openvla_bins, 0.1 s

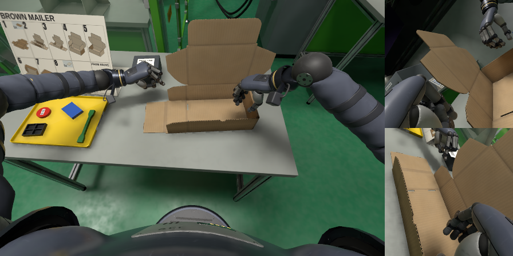R 174 -77 572, 0 52 85, -71 -60 37, 30, tips 15 24 124, 21 69 125, 4 69 125, -13 70 121, -27 72 109. L -121 -178 680, 69 18 70, -66 56 50, 0, tips 21 -44 81, 18 -47 124, 6 -44 74, -10 -40 66, -22 -38 59. Camera 1380, 0 -53 -85

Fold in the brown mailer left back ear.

124 130 127 128 135 139 80 128 128 128 128 128 128 128 128 128 128 128 128 128 128 128 129 127 131 128 128 128 0 128 128 128 128 128 128 128 128 128 128 128 128 128 128 128
